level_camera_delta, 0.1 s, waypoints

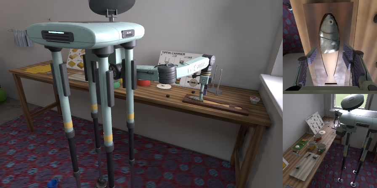R 430 490 1126, 0 100 0, 47 0 88, 72. Base. Camera 548, 1 40 92, 100 -2 0

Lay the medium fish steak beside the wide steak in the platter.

R500468500500500499500 B500500500
